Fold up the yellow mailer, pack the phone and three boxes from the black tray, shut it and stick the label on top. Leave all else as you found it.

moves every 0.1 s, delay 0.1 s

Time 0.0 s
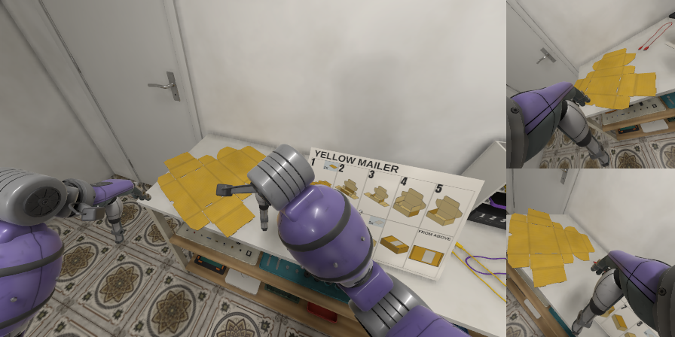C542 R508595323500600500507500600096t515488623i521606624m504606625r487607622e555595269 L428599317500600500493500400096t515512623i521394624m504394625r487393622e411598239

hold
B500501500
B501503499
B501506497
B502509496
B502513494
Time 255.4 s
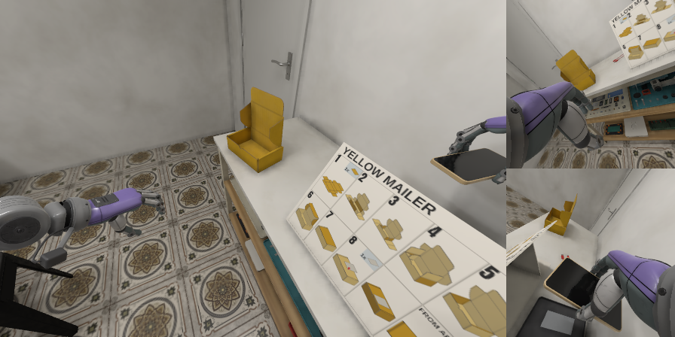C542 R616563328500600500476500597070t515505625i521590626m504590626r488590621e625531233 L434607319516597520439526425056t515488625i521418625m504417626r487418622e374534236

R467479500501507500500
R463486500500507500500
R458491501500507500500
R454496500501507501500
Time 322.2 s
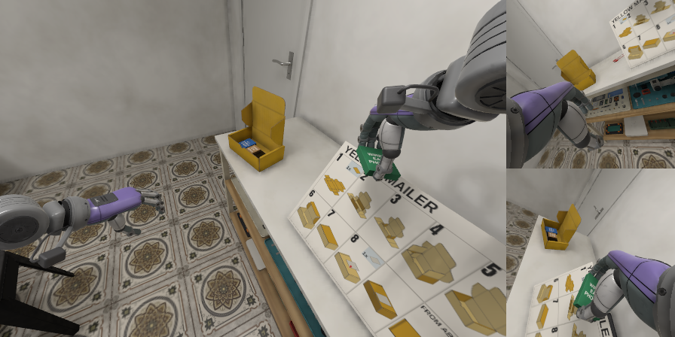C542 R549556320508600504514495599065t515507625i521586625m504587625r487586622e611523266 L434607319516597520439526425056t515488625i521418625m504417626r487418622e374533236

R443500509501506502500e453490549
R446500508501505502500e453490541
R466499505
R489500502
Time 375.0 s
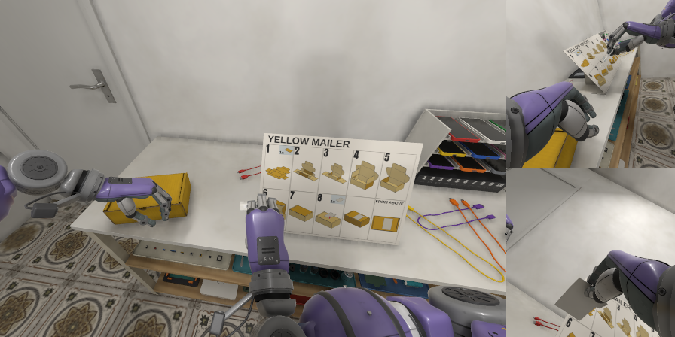C542 R502585312496547588497412547000t515543624i521554625m504554625r488550621e578590263 L443600316525596486419513442015t515468624i521439626m504438625r487438622e375542247

B508536500
B507535500
B507534500
B507533500
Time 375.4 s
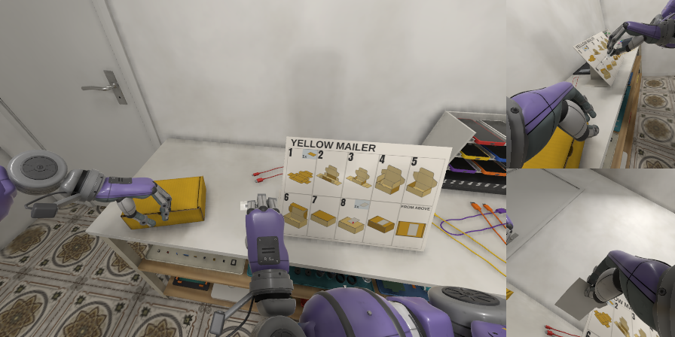C542 R502585312496547588497412547000t515543624i521554625m504554625r488550621e579590263 L443600316525596486419513442015t515468624i521439626m504438625r487438622e376542247

B507532500
B506530500
B506529500
Rm500496499r500499500 B506527500
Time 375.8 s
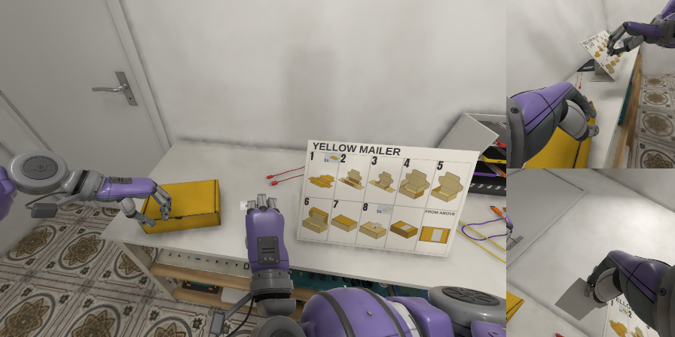C542 R502585312496547588497412547000t515543624i521554625m504554625r488550621e579590263 L443600316525596486419513442015t515468624i521439626m504438625r487438622e376542247

B506527500
B505526500
B505524500
B505522500
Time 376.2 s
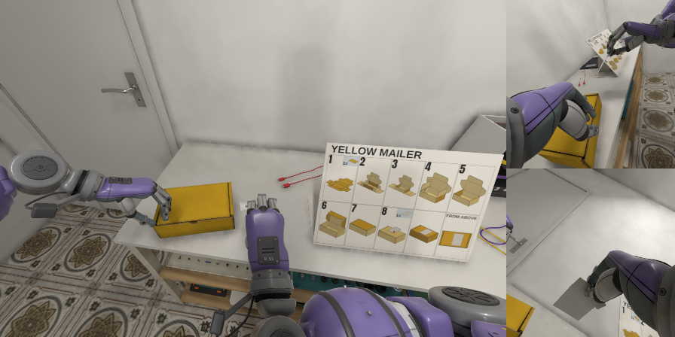C542 R502585312496547588497412547000t515543624i521553625m504554626r488549621e579590263 L443600316525596486419513442015t515468624i521439626m504438625r487438622e376542247

B505520500
B504519500
Rt500511496m500495497r500499500 B503517500
B503516500
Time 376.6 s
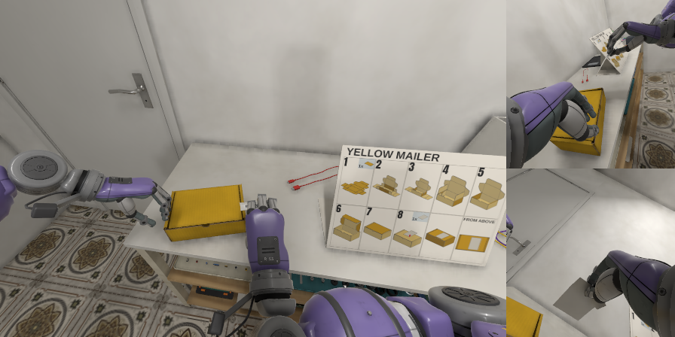C542 R502585312496547588497412547000t515543624i521553625m504554626r488549621e579590263 L443600316525596486419513442015t515468624i521439626m504438625r487438622e376542247

B503514500
B503513500
B502511500
B502509500
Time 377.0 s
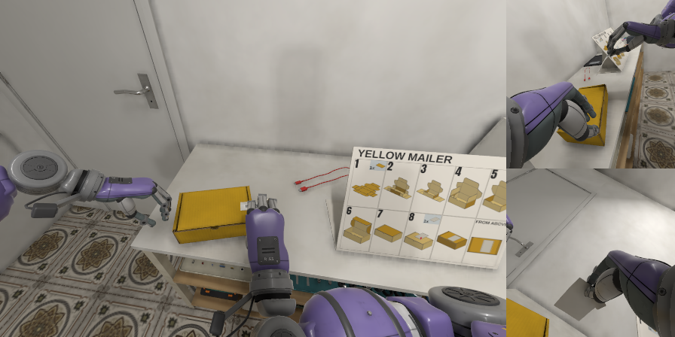C542 R502585312496547588497412547000t515543624i521553625m504554625r488548621e580590263 L443600316525596486419513442015t515468624i521439626m504438625r487438622e377542247

B502507500
B501505500
B501503500
hold
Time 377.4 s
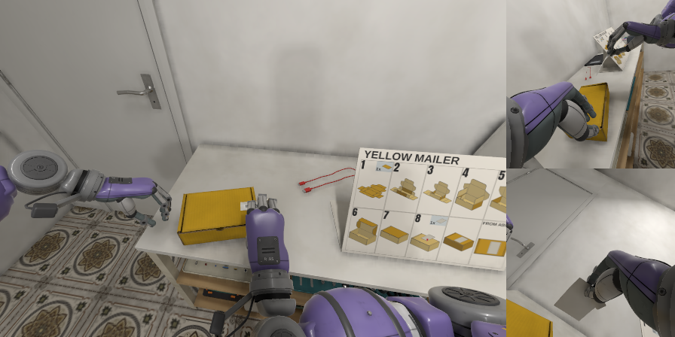C542 R502585312496547588497412547000t515543624i521553625m504554625r488548621e580590263 L443600316525596486419513442015t515468624i521439626m504438625r487438622e377542247

hold
R490505511500499500500 L506501509501499503500
R480510522500498499500 L512502517503498505500
R475513528500497499500 L515503521504498506500
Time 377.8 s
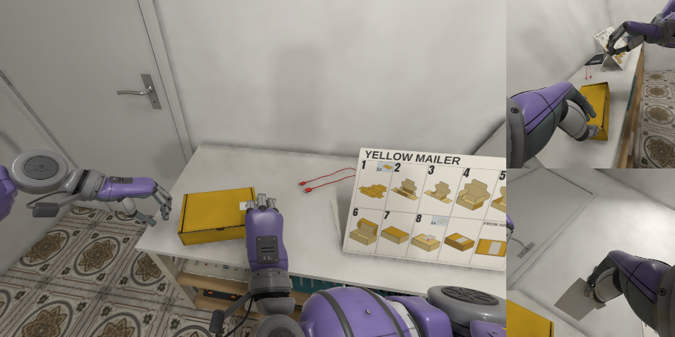C542 R498587315495547588497412547000t515543624i521553625m504554625r488548621e577590265 L444601319523597488420512442015t515468624i521439626m504438625r487438622e378544250

R476514527500497499500e482498513 L514503520504498507500
R477513526500497499500e481497513 L515502519504498507500
R476512525500497499500e480498512 L515502520504498506500
R475512525500497499500e478498511 L515503520504498506500
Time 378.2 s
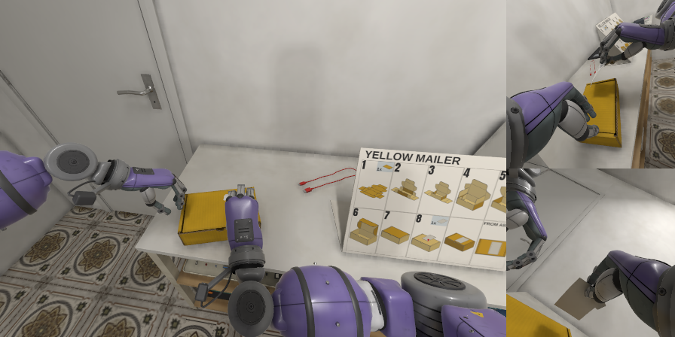C542 R488593327492547588493412546000t515543624i521553625m504554625r488548621e568589270 L450602328514599494420507440015t515468624i521439626m504438625r487438622e382549258

R476512523e479498509 L514503520504498506500
R483512517500498500500 L514502520504498507500
R491513509 L514503519504499506500
R497514503 L515504516503499504500
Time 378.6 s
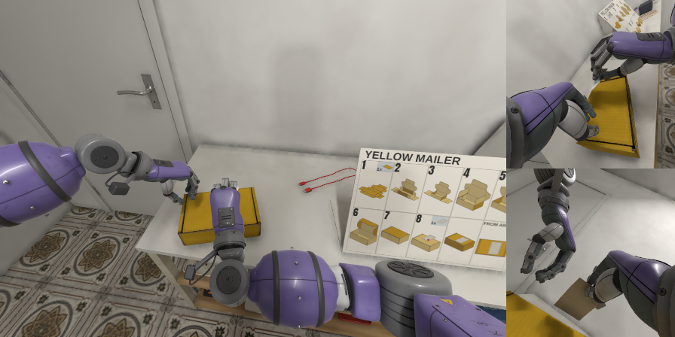C542 R480598335491547588491412546000t515543624i521553625m504554625r488548621e561589272 L456603336504600499422503438015t515468624i521439626m504438625r487438622e388553267

R500514499 L515504512
R501513495 L515505510501500501500
R502512493 L514506509
R502513492 L514506509
